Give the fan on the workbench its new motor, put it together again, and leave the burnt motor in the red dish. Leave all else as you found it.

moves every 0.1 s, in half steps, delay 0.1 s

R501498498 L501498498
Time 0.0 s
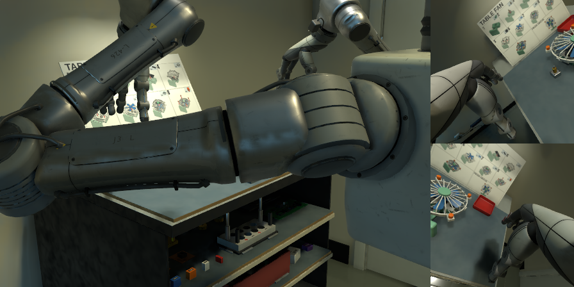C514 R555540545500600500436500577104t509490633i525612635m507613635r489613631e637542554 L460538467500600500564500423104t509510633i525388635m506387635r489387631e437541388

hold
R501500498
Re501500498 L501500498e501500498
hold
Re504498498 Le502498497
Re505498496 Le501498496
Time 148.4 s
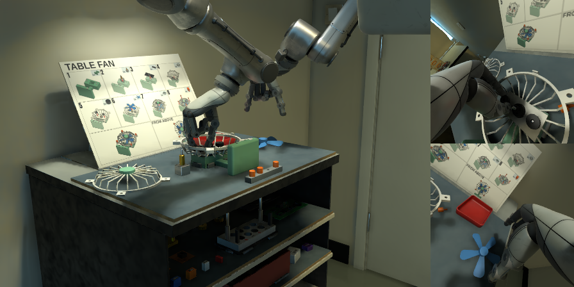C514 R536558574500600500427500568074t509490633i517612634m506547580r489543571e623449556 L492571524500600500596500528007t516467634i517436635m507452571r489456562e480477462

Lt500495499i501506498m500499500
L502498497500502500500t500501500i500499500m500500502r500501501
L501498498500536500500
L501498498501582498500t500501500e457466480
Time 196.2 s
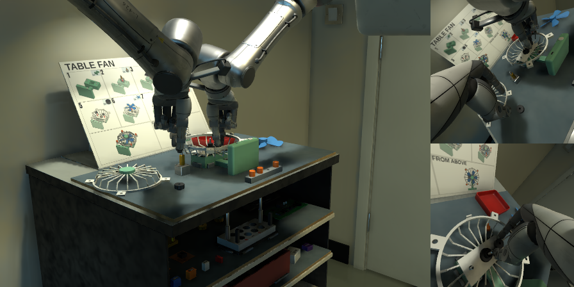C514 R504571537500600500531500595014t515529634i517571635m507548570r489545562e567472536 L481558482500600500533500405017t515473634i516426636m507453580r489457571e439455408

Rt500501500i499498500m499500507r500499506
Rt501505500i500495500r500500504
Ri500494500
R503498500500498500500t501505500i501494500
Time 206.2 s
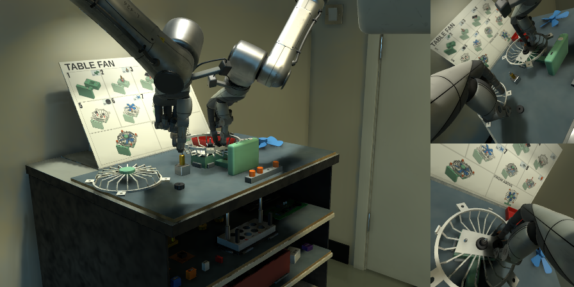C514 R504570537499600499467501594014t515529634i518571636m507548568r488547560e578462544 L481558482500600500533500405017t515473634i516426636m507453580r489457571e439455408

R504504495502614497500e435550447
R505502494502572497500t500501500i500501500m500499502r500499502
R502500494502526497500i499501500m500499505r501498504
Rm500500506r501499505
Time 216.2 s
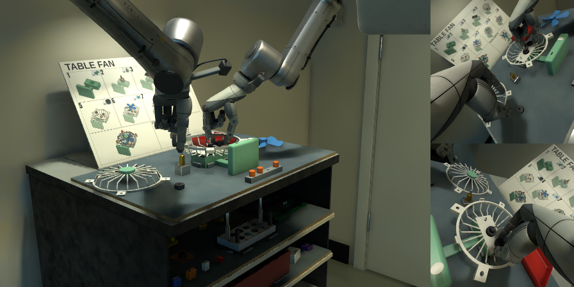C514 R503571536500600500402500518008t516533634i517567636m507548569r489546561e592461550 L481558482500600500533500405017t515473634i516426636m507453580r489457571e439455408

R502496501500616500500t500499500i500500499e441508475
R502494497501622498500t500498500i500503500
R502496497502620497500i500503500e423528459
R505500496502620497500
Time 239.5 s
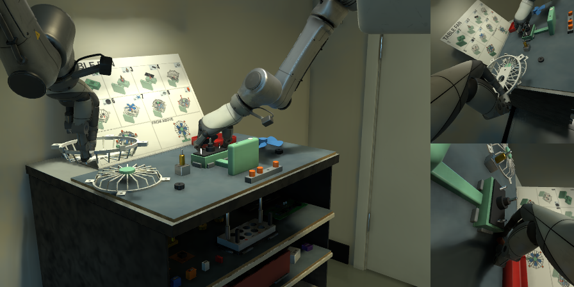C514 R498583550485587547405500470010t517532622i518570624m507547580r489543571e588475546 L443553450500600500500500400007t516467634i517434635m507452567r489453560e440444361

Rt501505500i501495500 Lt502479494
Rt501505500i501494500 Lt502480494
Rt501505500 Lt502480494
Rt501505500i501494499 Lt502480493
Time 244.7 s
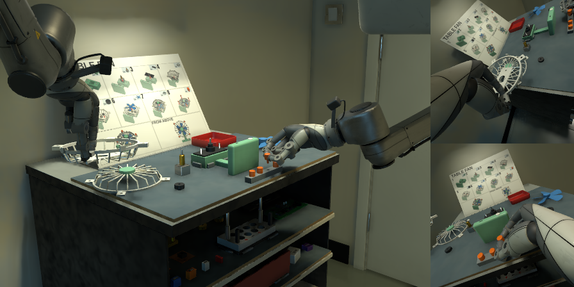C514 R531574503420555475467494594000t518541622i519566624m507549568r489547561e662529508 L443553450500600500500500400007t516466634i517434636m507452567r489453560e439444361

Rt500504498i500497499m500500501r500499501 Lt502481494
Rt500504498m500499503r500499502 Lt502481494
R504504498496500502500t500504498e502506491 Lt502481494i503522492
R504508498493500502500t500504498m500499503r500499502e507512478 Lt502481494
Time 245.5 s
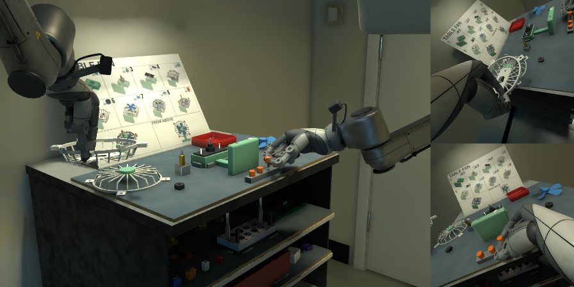C514 R532577502419551472467498594000t518541622i518566624m507547572r489545563e664532502 L443553450500600500500500400007t516466634i517434636m507452567r489453560e439444361

R503498500499500502500 Lt502481494
Lt502481494
Lt502481494
Lt502481494
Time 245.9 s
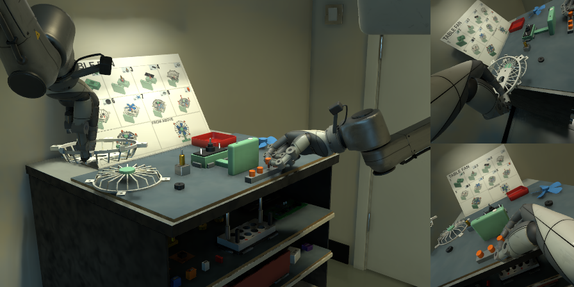C514 R532577502418550472467498594000t518541622i518566624m507547572r489545563e665532501 L443553450500600500500500400007t516466634i517434636m507452567r489453560e439444361

R503502500 Lt502481494
R503506500e501508483 Lt502481494
R503506500e502512474 Lt502481494
R502508497t500505499e501512476 Lt502481494
R501510498t500506498i501496498m500500499e500514477 Lt502481494
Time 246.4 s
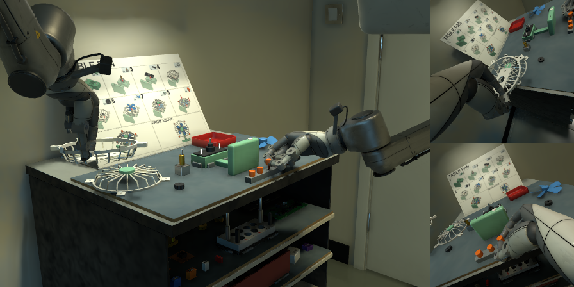C514 R532578502418551472467498594000t518541622i518566624m507547572r489545563e665533498 L443553450500600500500500400007t516466634i517434636m507452567r489453560e439444361

R503498500t500507497i501495498m500501498r500501498e499498504 Lt502481494
R501498498t500507497m500501498 Lt502481494
Rt500507497m500501498r500501498 Lt502481494
Rt500507497m500500498 Lt502481494
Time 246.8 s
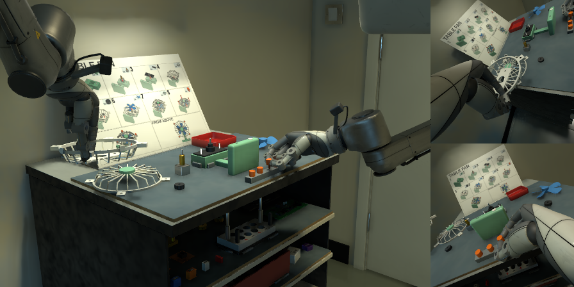C514 R532577502419551472467498594000t518541622i519566624m507548570r489545562e665533498 L443553450500600500500500400007t516466634i517434636m507452567r489453560e439444361

Rt500507497r500501499 Lt502481494
Rt500507497m500500499 Lt502481494
Rt500507497i501494498 Lt502481494
R501498498500500500500t500508497i501493498 Lt502481494
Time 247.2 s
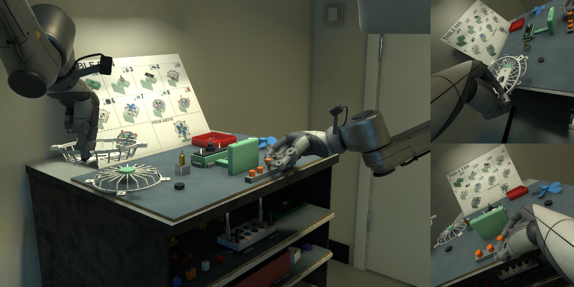C514 R532578503418551472467498594000t518541622i519566624m507548568r489547561e665533498 L443553450500600500500500400007t516466634i517434636m507452567r489453560e439444361

R500496497502500494500t500509497e494500505 Lt502481494
R498496496505502486500t500509497e487500513 Lt502481494i504522491
R496494495507502481500t500507497i501495498 Lt502481494
R495494496509500479500t500506497 Lt502481494
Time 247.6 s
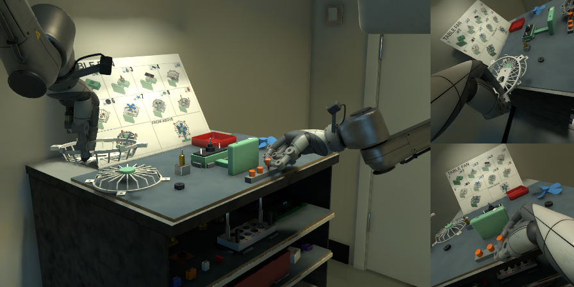C514 R532577502420554473467498594000t518541622i519566624m507549568r489547561e664533499 L443553450500600500500500400007t516466634i517434636m507452567r489453560e439444361

R495496496507500478500t500507497 Lt502481494
R497496498506500479500t500507497 Lt502481494
R500496497505500486500t500507497 Lt502481494
R501498498t500508497i501494498 Lt502481494
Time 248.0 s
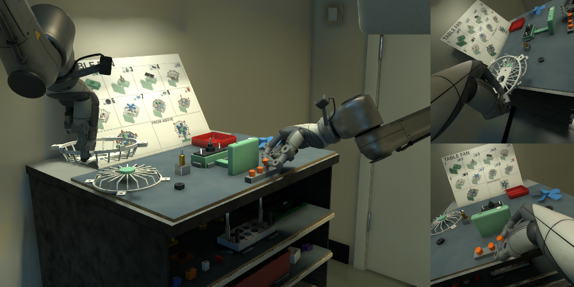C514 R531577502430568477467498594000t518541622i519566624m507549568r489547560e659531506 L443553450500600500500500400007t516467634i517435636m507452567r489453560e439444361

R501498498501500498500t500506498i500496499 Lt502480494
R503498500t500504498i500498499m500500501r500499501 Lt502480494
Rt500504498m500499502r500499502 Lt502480494
R503500502t500504498m500499503 Lt502480494
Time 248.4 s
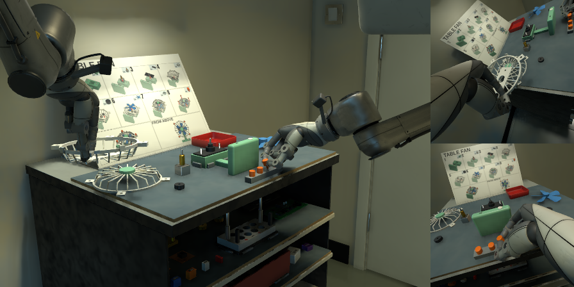C514 R531577501432570478467498594000t518541622i518566624m507549568r489547561e658531507 L443553450500600500500500400008t516467634i517435635m507452567r489453560e439444361

R503502502t500504499r500499502 Lt502480494
R503504502 Lt502480494
R504504501 Lt502480494
R504504501 Lt502480494
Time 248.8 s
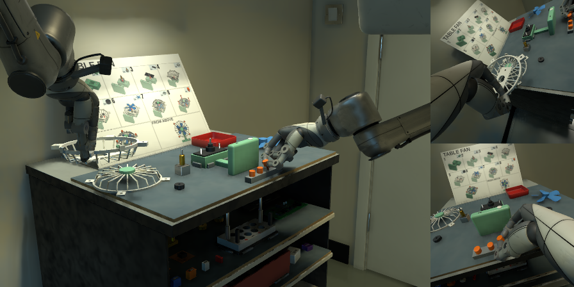C514 R531578502432570478467498594000t518541622i518566624m507548571r489545563e658531507 L443553450500600500500500400008t516467634i517435635m507452567r489453560e439444361

R504506501 Lt502480494
R503506500 Lt502480494
R503504500 Lt502480494i504520492
Lt502480493
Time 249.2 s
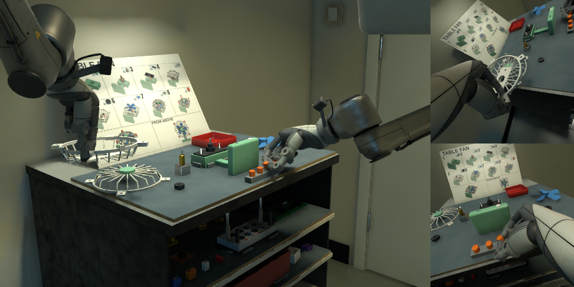C514 R531579502432570478467498594000t518542622i518566624m507548571r489545563e658531507 L443553450500600500500500400008t516467634i517435635m507452567r489453560e439444361

Rt500504498i501496499m500500501 Lt502480493
Rt500505497i501495498 Lt502480494i501520492
Rt500506497i501494498m500500499r500501499 Lt502480494
Rt500507497m500501498r500501498 Lt502480494
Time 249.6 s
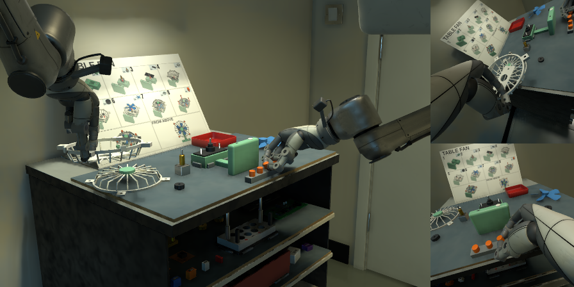C514 R531579502432570478467498594000t518542622i519566624m507547571r489545563e658531506 L443553450500600500500500400007t516467634i519435636m507452567r489453560e439444361

R503500500501500496500t500508497i501493498 Lt502480494
R503498500505502486500t500508497m500501498r500501498 Lt502480494
R503496500509502479500t500507497i501494498 Lt502480494
R501496498508500476500t500506497i501495498e465492529 Lt502479493
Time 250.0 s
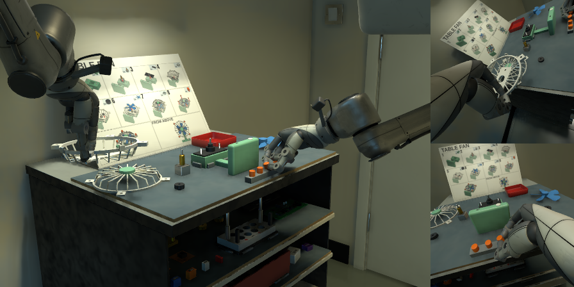C514 R532579502435574479467498594000t518541622i519566624m507549569r489546561e657531508 L443553450500600500500500400008t516467634i517435635m507452567r489453560e439444361

R503498500508500476500t500506498i500496499 Lt502479493
R503500500508500476500t500506497i500496498 Lt502479494
R503500500508500473500t500507498i501495498 Lt502480494
R501498498508500473500t500506498i501496498 Lt502480494
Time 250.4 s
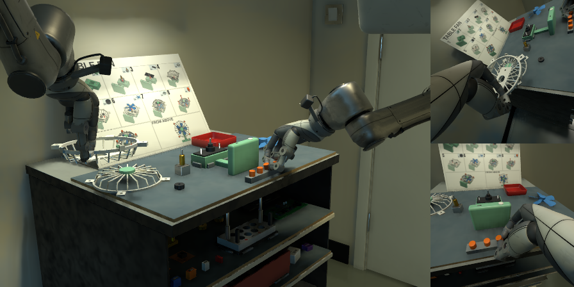C514 R532580502449585484467498594000t518542622i518565624m507549568r489547560e650530512 L443553450500600500500500400008t516467634i517435635m507452567r489453560e439444361

R503500500507500481500t500506498i501495498 Lt502479493
R503500500505500491500t500506497i501494498m500500499 Lt502479493
Rt500506497i501495498 Lt502479494
Rt499503499i500498499 Lt502480494
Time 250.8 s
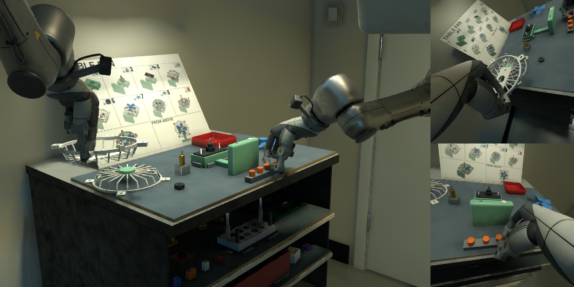C514 R533580503461591489467498594000t518543621i519565624m507549568r489547560e644531514 L443553450500600500500500400008t516467634i517435635m507452567r489453560e439444361

Rt499502499m500499502r500499501 Lt502480494
R501498498t499502499m500499503r500499502 Lt502479493
Rt499502500i500498500 Lt502479493
Rt500501500i500499500m500500499r500501500 Lt502479493
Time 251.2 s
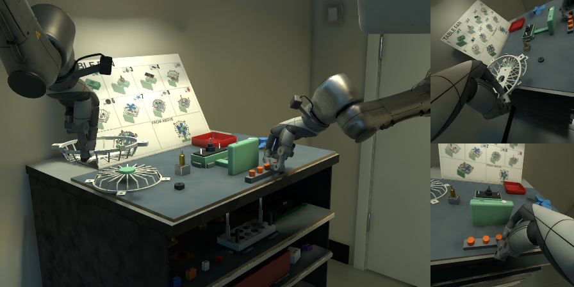C514 R533580502462592489467498594000t518543621i518565623m507548569r489546561e644531514 L443553450500600500500500400008t516467634i517435635m507452567r489453560e439444361

Rt500499500i501500500m500501497r500501498 Lt502480494
Ri500501500m500501498 Lt502480494
Rt500499500r500500499 Lt502480494
Rt500498500i500501500 Lt502480494
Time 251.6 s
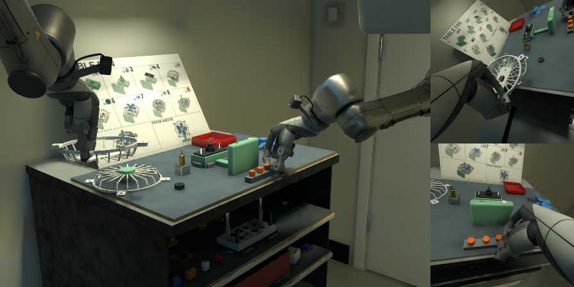C514 R533580502461592489467498594000t518542622i519566624m507549568r489547561e644531514 L443553450500600500500500400008t516467634i517435635m507452567r489453560e439444361

R502498501t500497500i500503500 Lt502480494
R502484501t499492500i499507499m500499503r500499503e493494512 Lt502480494
R503466500t499490500i499507499m500498507r500498506e491490515 Lt502480494
R503454500501498498500i499503500m500498508r500497507e488488519 Lt502479494
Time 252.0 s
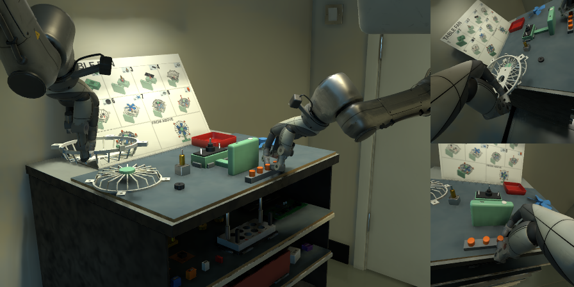C514 R533579503461592489467498594005t518539621i518570624m507549569r489546561e644531514 L443553450500600500500500400008t516467634i517435635m507452567r489453560e439444361

R500448500502496494500t499495501m500499507r500498507e484486521 Lt502479494
R495434504505490491500i500498501m500500505e472478534 Lt502479493
R487420507507486488500i500498500r500500503e457468545 Lt502480493
R468428526508482486500m500501502e440460555 Lt502480493
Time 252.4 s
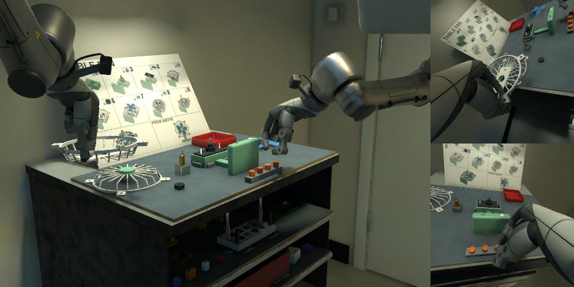C514 R532568503465593489464497593013t516530622i517573624m507546578r489543570e640527519 L443553450500600500500500400008t516467634i517435635m507452567r489453560e439444361

R444446543508480483500e426452557 Lt502480493
R425468558509478482500e416448554 Lt502480494
R413484567511478483500e413446547 Lt502480494
R413494567511478483500e415448538 Lt502480494
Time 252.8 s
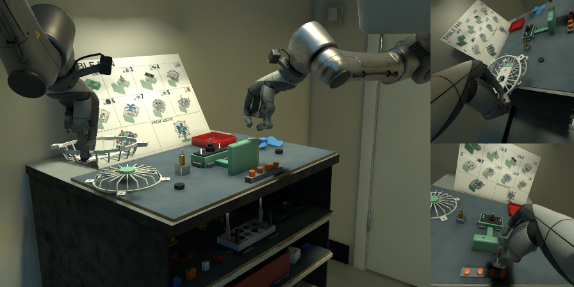C514 R522557511478597491450497587013t516530622i518572624m507547580r489543571e626518531 L443553450500600500500500400008t516467634i517435635m507452567r489453560e439444361

R418496563511480483500e418448530 Lt502479494
R431496553509480485500 Lt502479494
R447500542508482486500 Lt502479494
R461506531509484489500 Lt502479493
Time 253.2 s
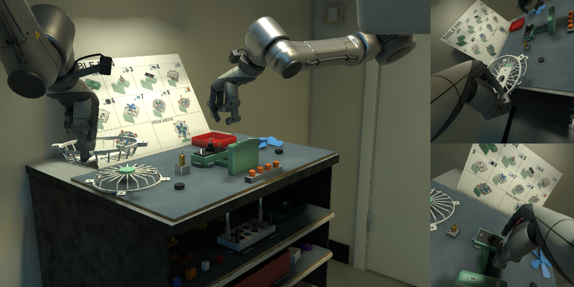C514 R504556525492600496437499578013t516530622i518572624m507547580r489543571e609507538 L443553450500600500500500400008t516467634i517435635m507452567r489453560e440444361

R472510524507486491500 Lt502480493
R485506513 Lt502480493
R496502505 Lt502480494
R503498500502500501500 Lt502480494
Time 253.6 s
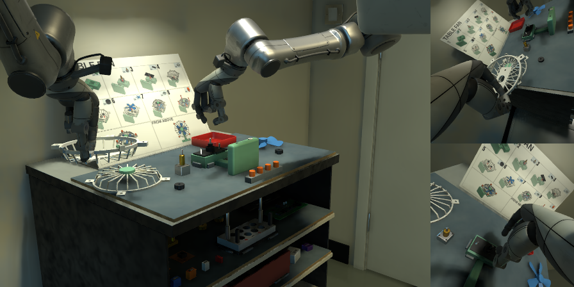C514 R498558530500600499430501571013t516530622i518572624m507547580r489543571e602503538 L443553450500600500500500400008t516467634i517435635m507452567r489453560e440444361

Lt502480494
Re495492504 Lt502479493
Re487458520 Lt502479493
Re476424534 Lt502479494
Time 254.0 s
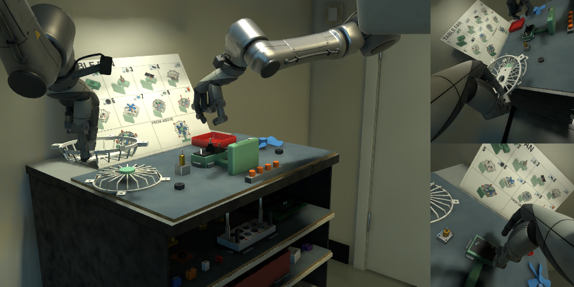C514 R498558530500600500430500571013t516530622i518572624m507547580r489543571e601503539 L443553450500600500500500400008t516467634i517435635m507452567r489453560e440444361

Re468404538 Lt502480494
R503498500e463398532 Lt502480494
Re457398523 Lt502479493
Re450400512 Lt502479493
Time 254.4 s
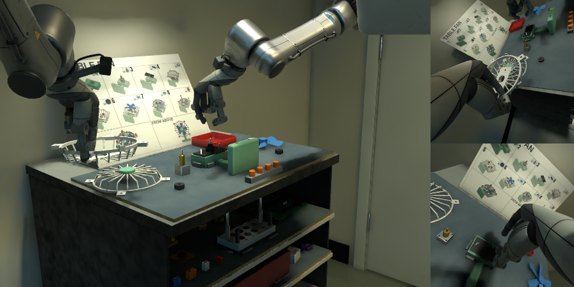C514 R498558530500600501430499571013t516530622i518572624m507547580r489543571e596485546 L443553450500600500500500400008t516467634i517435635m507452567r489453560e440444361

Re449404504 Lt502479494
Re444404494 Lt502480494
Re440406486 Lt502480494
Re439410478 Lt502479493
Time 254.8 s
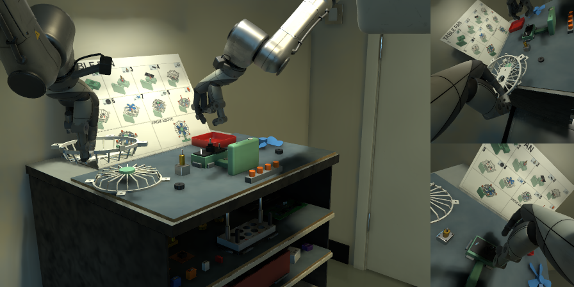C514 R498558530500600500430499571013t516530622i518572624m507547580r489543571e585464547 L443553450500600500500500400008t516467634i517435635m507452567r489453560e440444361

Re447428477 Lt502479493
Lt502479493
Lt502479494
R504498501 Lt502480494
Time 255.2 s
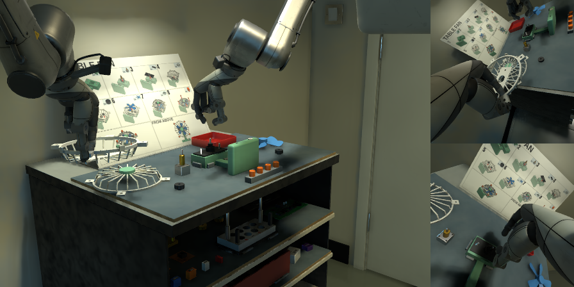C514 R498558530500600500430500571013t516530622i518572624m507547580r489543571e576450544 L442553450500600500500500400008t516467634i517435635m507452567r489453560e440444361

Lt502480494
Lt502479493
Rt500499501i500502502 Lt502479493
Rt498492507i498511509 Lt502479493
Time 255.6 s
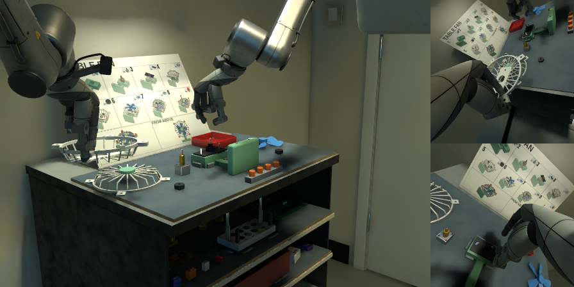C514 R498558530500600500430500571013t516530622i518572624m507547580r489543571e576450544 L443553450500600500500500400008t516467634i517435635m507452567r489453560e440444361

Rt495477512i498526512 Lt502479494
Rt494468510i499532508 Lt502479494
Rt495469503i501526501 Lt502479494
Ri501513498 Lt502479493
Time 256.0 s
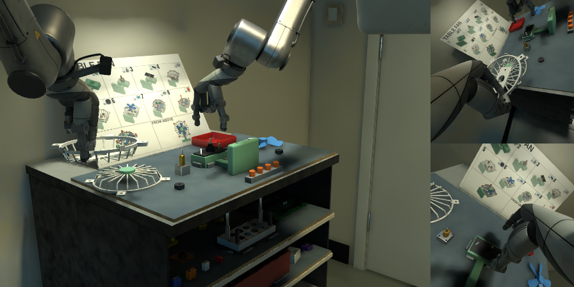C514 R498558530500600500430500571048t512509635i515599636m507547580r489543571e576450544 L443553450500600500500500400008t516467635i517435635m507452567r489453560e440444361

Lt502479493
Lt502479493
Rt500501500i500499500 Lt502479493
R504502501500498500500t501505501i500496501e494500495 Lt502479493
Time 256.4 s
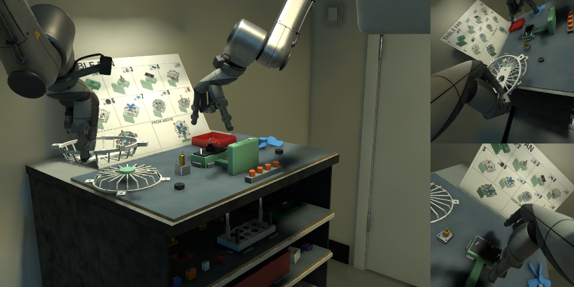C514 R498558530500600500430500571073t509490633i516611635m507547580r489543571e576450544 L443553450500600500500500400008t516467634i517435635m507452567r489453560e440444361

R504510501t501509500i500494500 Lt502479493
R503510500t502510500i500494499 Lt502480493
R503504500t502510500i500493499 Lt502480493
Rt502510500i500492499 Lt502479493
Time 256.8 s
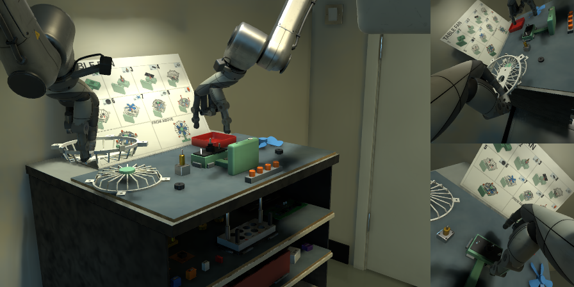C514 R498560530500600500429500571057t510501634i516601636m507547580r489543571e576450544 L443553450500600500500500400008t516467634i517435635m507452567r489453560e440444361

Rt502510500i500491500 Lt502479494
Rt502511500i500490500 Lt502479494
Rt502511500i500490500 Lt502479494
R503512500t502511500i500490500 Lt502479493
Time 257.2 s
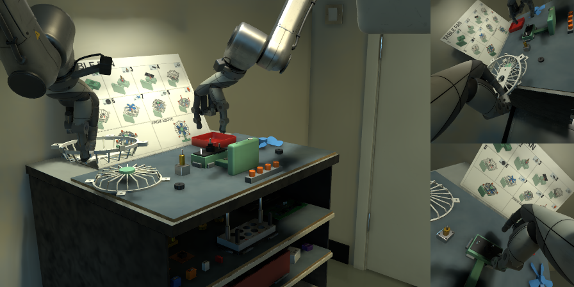C514 R498560530500600500429500571038t513514634i516589635m507547580r489543571e576450544 L443553450500600500500500400008t516467634i517435635m507452567r489453560e440444361

R500528500t502509500i500489500 Lt502479493
R501540498t501507500i500490500 Lt502479493
R503546500t501505500i500495500e489544491 Lt502479493
R503540500t500500501i500497500 Lt502479493
